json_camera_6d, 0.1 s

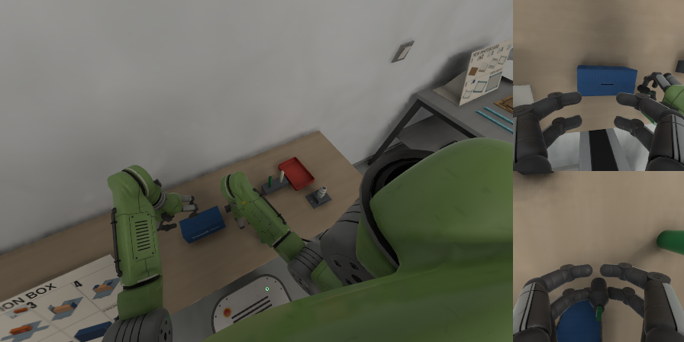R -62 187 821, 1 56 83, 42 75 -51, 8, tips 18 -15 128, 18 10 127, -18 18 130, -18 -18 129. L -249 156 671, 15 49 86, 88 -46 11, 43, tips 18 30 131, 18 -29 130, -18 -30 130, -18 30 130. Base. Camera 820, 0 -56 -83
{"right": {"position": [-0.062, 0.187, 0.821], "rotation": [0.906, -0.356, 0.228, 0.422, 0.748, -0.512], "gripper": 0.008, "thumb": [0.018, -0.015, 0.128], "index": [0.018, 0.010, 0.127], "middle": [-0.018, 0.018, 0.130], "ring": [-0.018, -0.018, 0.129]}, "left": {"position": [-0.249, 0.156, 0.671], "rotation": [-0.452, -0.739, 0.500, 0.880, -0.462, 0.112], "gripper": 0.043, "thumb": [0.018, 0.030, 0.131], "index": [0.018, -0.029, 0.130], "middle": [-0.018, -0.030, 0.130], "ring": [-0.018, 0.030, 0.130]}, "base": [0.000, 0.000, 0.000]}

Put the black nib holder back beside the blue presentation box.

{"right": {"position": [-0.087, 0.198, 0.826], "rotation": [0.906, -0.349, 0.237, 0.422, 0.749, -0.511], "gripper": 0.008, "thumb": [0.018, -0.014, 0.128], "index": [0.018, 0.010, 0.127], "middle": [-0.018, 0.011, 0.127], "ring": [-0.018, -0.011, 0.127]}, "left": {"position": [-0.249, 0.156, 0.671], "rotation": [-0.452, -0.739, 0.500, 0.880, -0.462, 0.112], "gripper": 0.044, "thumb": [0.018, 0.030, 0.131], "index": [0.018, -0.030, 0.130], "middle": [-0.018, -0.030, 0.130], "ring": [-0.018, 0.030, 0.130]}, "base": [0.000, 0.000, 0.000]}
